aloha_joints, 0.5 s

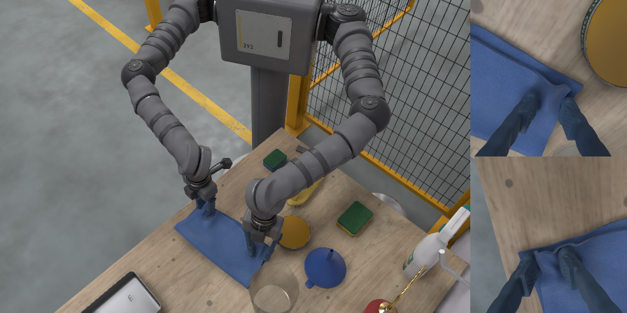R joints 87 12 -93 68 -123 104 -130, 613 -27 23, -1 0 -100, 45 90 0, 26. L joints 93 24 -103 65 -115 86 -164, 702 173 27, 18 0 -98, 2 100 0, 26. Camera 1100 289 1086, -53 -22 -82, -33 94 -5
[1.616, 0.419, -1.794, 1.137, -2.004, 1.506, -2.869, 0.21, 1.524, 0.208, -1.623, 1.191, -2.152, 1.810, -2.262, 0.21]

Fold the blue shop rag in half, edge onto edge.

[1.762, 0.548, -1.774, 1.357, -2.003, 1.738, -2.630, 0.32, 1.642, 0.289, -1.640, 1.279, -2.151, 1.858, -2.392, 0.25]
